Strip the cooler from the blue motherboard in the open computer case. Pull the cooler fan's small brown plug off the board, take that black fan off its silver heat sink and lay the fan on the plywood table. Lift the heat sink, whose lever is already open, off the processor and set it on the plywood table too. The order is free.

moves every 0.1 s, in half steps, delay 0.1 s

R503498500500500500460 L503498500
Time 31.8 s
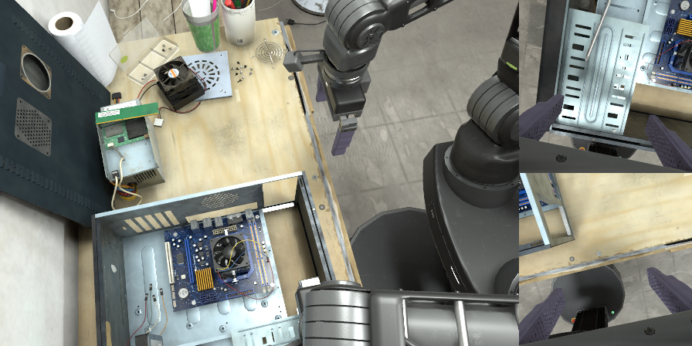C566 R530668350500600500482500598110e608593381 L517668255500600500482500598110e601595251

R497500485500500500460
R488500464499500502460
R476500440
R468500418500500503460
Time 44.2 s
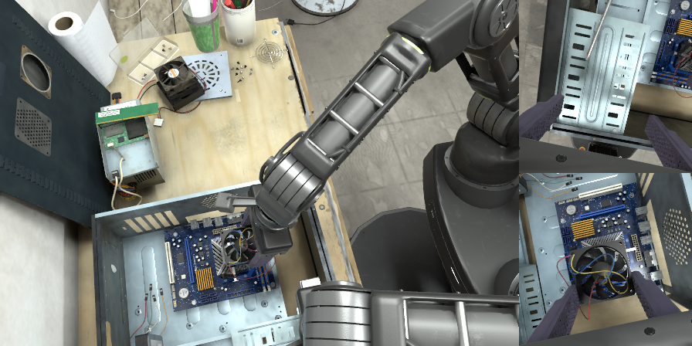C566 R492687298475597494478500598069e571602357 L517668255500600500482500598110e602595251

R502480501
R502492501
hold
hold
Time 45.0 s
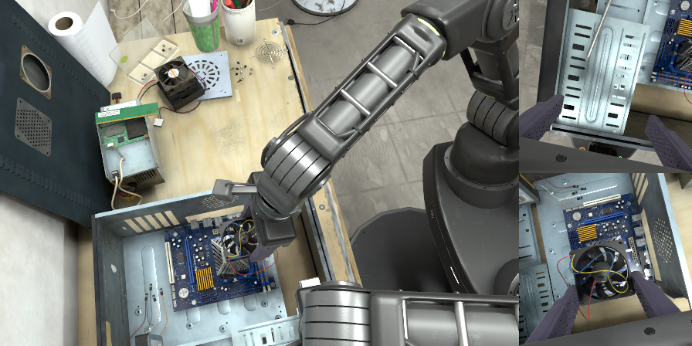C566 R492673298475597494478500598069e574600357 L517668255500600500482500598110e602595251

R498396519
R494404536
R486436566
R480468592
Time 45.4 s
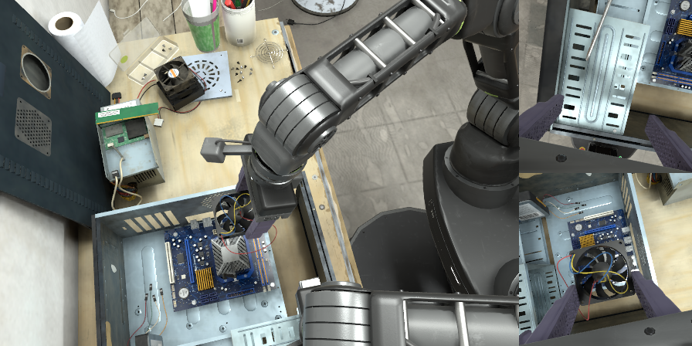C566 R491654306475597495478500598069e576599359 L517668255500600500482500598110e602595251

R477488605
R478496608
R479498606
R478502608
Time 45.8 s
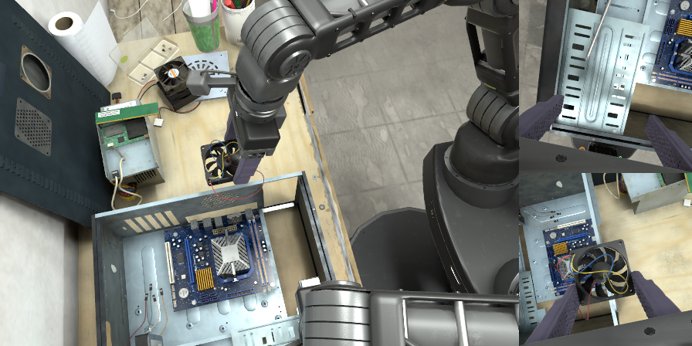C566 R485652330475597494478500598069e579598368 L517668255500600500482500598110e602595251

R477510602
R479526596
R485556570
R489586540
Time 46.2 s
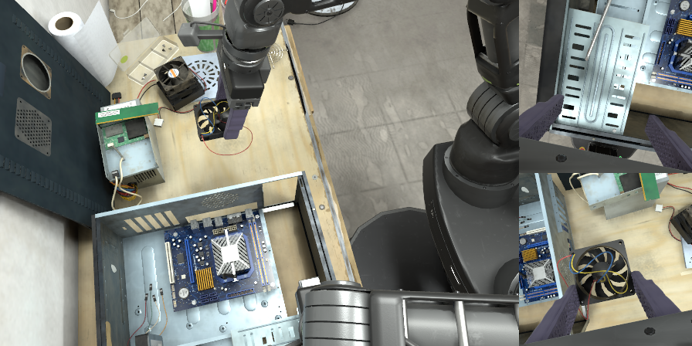C566 R481659350475597494478500598069e580599374 L517668255500600500482500598110e602595251

R490600515
R493604502
R494606498
R494606498
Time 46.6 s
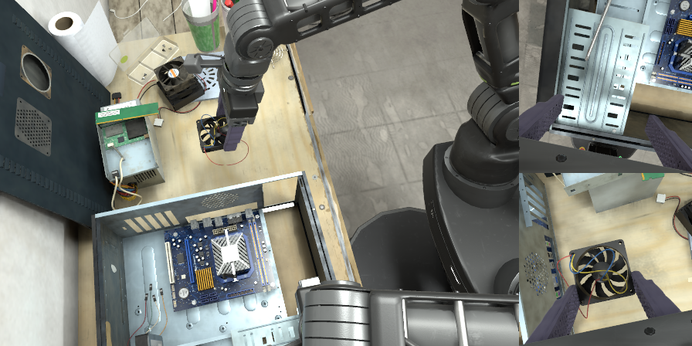C566 R478683352475597495478500598069e576601375 L517668255500600500482500598110e602595251

R491604495
R487596494
R478586492e456532498
R471574492
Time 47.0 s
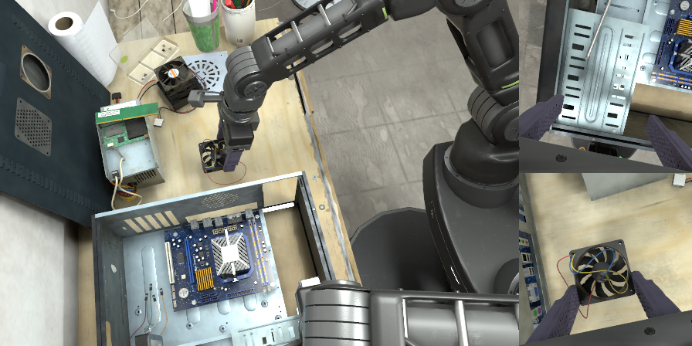C566 R475705351475597495478500598069e568607374 L517668255500600500482500598110e602595251

R471562492
R478550492
R489536494
R498524499
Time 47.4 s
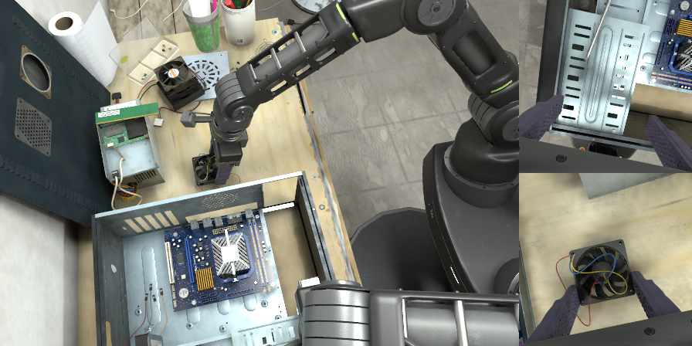C566 R469717350475597495478500598069e560613373 L517668255500600500482500598110e602595251

R501512498
R503502500
hold
hold
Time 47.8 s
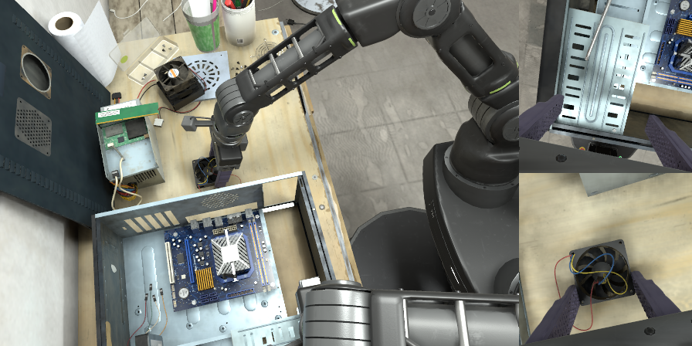C566 R469718350475597495478500598069e560614372 L517668255500600500482500598110e602595251

R503500500500500500514
R503500500500500500511
hold
hold
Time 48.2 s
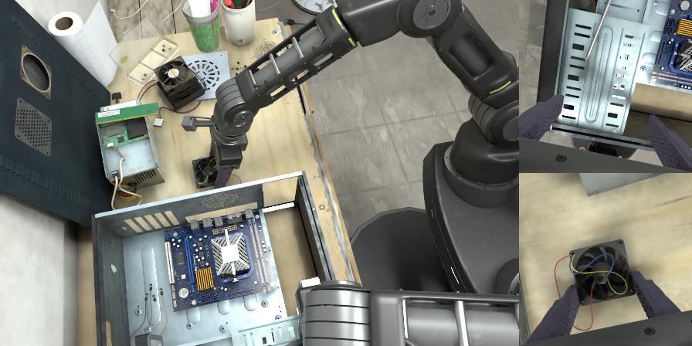C566 R469718350475597495478500598069e560614372 L517668255500600500482500598110e602595251

hold
hold
R503484500499500502518
R506462499
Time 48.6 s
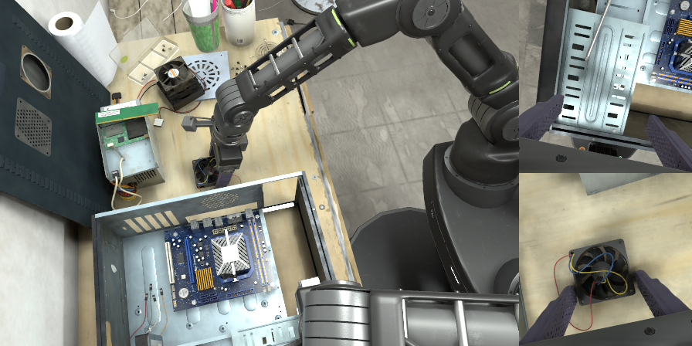C566 R469718350475597494478500598080e560613373 L517668255500600500482500598110e602595251

R510434500
R514408501
R519394502
R520392503
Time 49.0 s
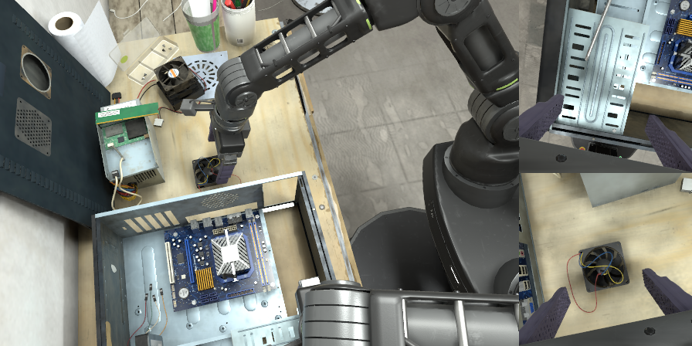C566 R472700350474596494478500598098e568607374 L517668255500600500482500598110e602595251

R523394503501500498500
R527394501
R532404482
R534420451
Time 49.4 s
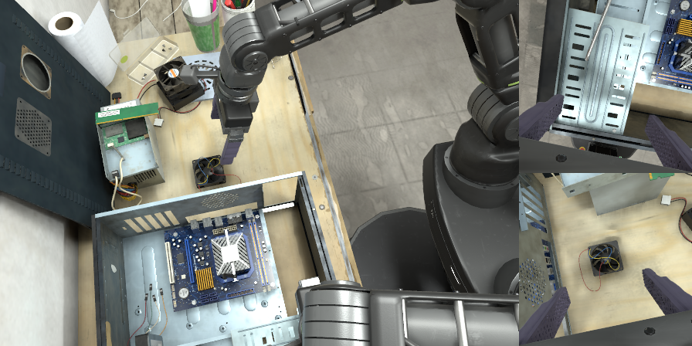C566 R478677349474596494478500598098e577601374 L517668255500600500482500598110e602595251

R533446421
R531474401
R528490395
R530496393
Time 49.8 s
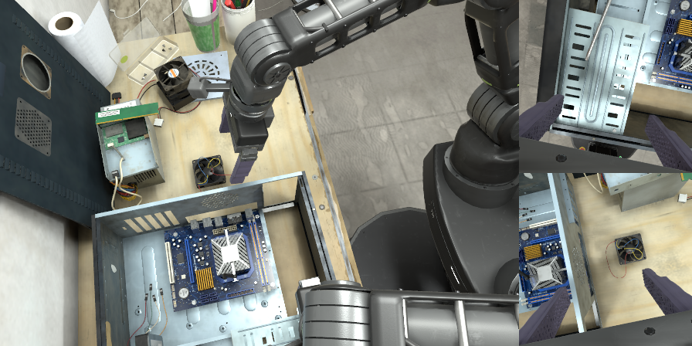C566 R484670329475597495478500598098e578599369 L517668255500600500482500598110e601595251

R528500395
R526504395
R521520404
R514550419
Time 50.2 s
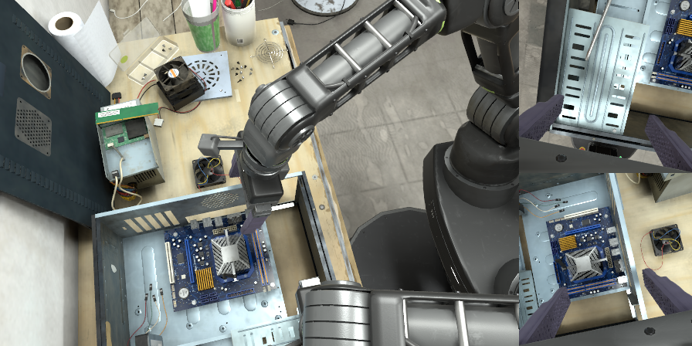C566 R489672307475597495479500598098e574600360 L517668255500600500482500598110e602595251

R502576443
R493594471
R489590491
R492568501
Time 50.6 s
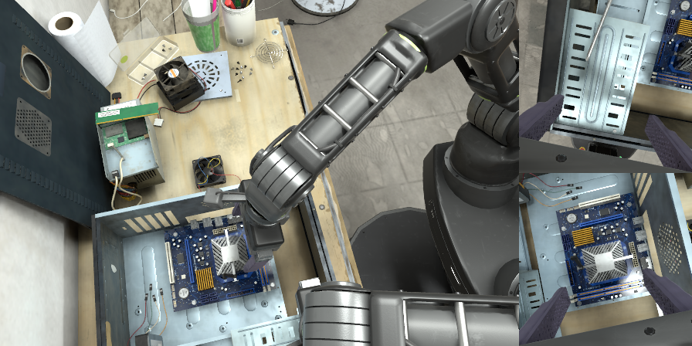C566 R488691298475597495478499598098e568604354 L517668255500600500482500598110e602595251

R496540502
R499514502
R502502501
hold
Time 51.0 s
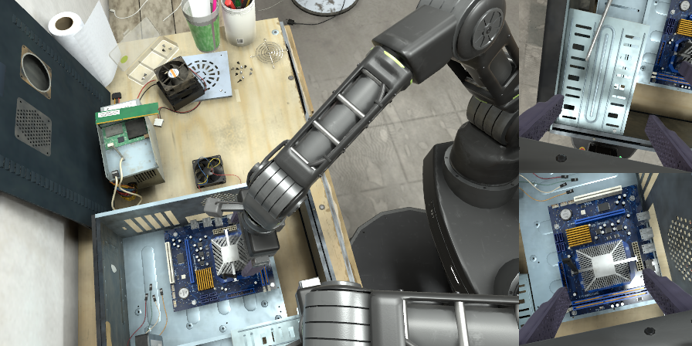C566 R487696298475597495478500598098e566605354 L517668255500600500482500598110e602595251

hold
hold
hold
R502496501
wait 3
R496522499e486512502
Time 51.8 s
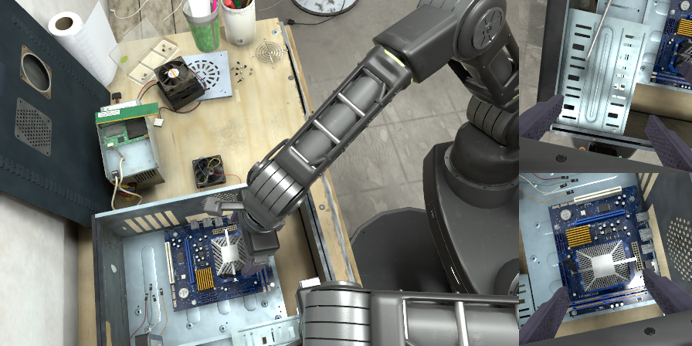C566 R487696298475597495478500598098e566605354 L517668255500600500482500598110e602595251

R491546498
R490552500
R494548498
R497540500
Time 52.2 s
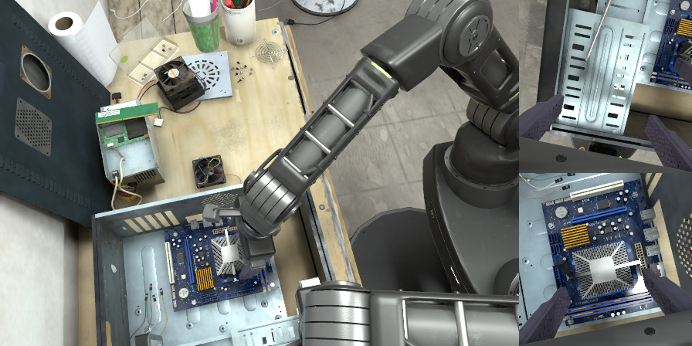C566 R484705298475597495478500598098e562609352 L517668255500600500482500598110e602595251

R499530502
R502516501
hold
hold
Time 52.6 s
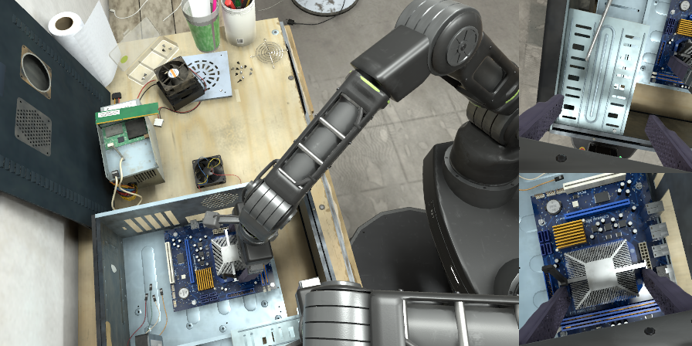C566 R484711298475597495478500598098e561611352 L517668255500600500482500598110e602595251

R502496501500500500460
R502498501500500500460
R503498500500500500460
hold
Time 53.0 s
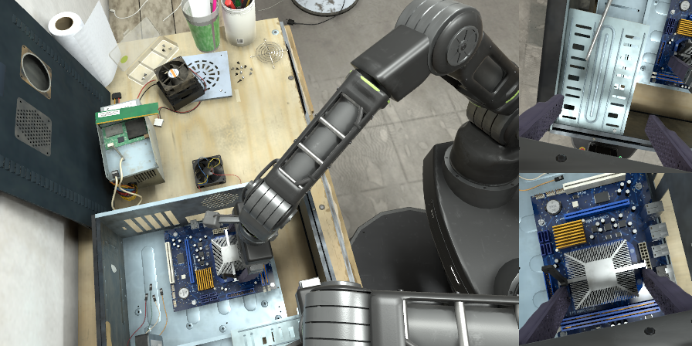C566 R484711298475597495478500598097e561611352 L517668255500600500482500598110e602595251

hold
R502498501499500502460
R502498501499500502460
R502498501500500500490
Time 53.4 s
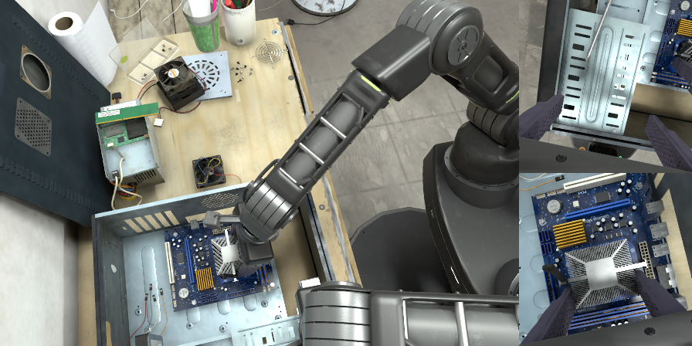C566 R484711298475597494478500598075e561610352 L517668255500600500482500598110e602595251

R502498501500500500490
R502492501500500500490
R502484501
R502472501
R504466501
R504450501
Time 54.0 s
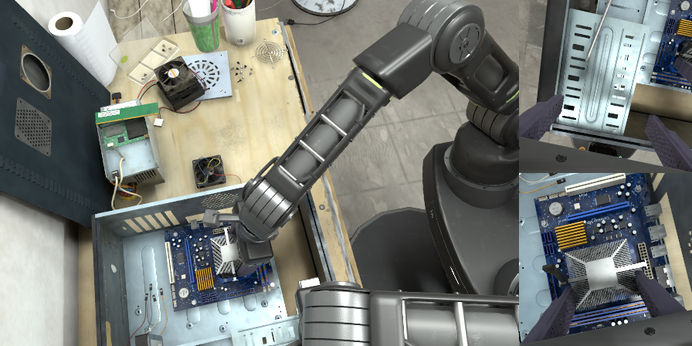C566 R484707298475597494478500598075e562609353 L517668255500600500482500598110e602595251

R506432502
R507438501
R506454499
R503476500
